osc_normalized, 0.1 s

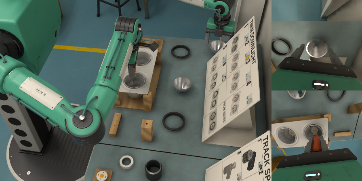R 489 -57 946, 1 0 -100, 7 -100 0, 25. L 806 251 853, 0 0 -100, 98 -17 0, 87. Base. Camera 738 -957 1868, -18 65 -74, 98 19 -6

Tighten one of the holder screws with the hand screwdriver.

[0.004, 0.001, 0.003, -0.001, 0.004, -0.154, 1.00, 0.000, 0.000, 0.000, 0.000, 0.000, 0.000, -0.57, 0.000, 0.000, 0.000]
